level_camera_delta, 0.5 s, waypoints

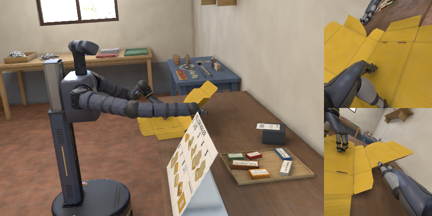R 147 690 1802, -1 93 36, 33 -33 88, 29, tips 56 104 74, 25 142 99, 4 154 102, -18 144 97, -40 123 85. L -78 717 2044, -4 100 -1, -90 -3 44, 96, tips 15 12 123, 21 -106 124, 5 -105 125, -13 -107 122, -28 -104 102. Base. Camera 1517, -2 31 95, 100 6 0

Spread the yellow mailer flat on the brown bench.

R505504509500501500502t500500500i506504493m500499500r500500500l500500500 L497508499501501500500t500500500m502501501 B500500500
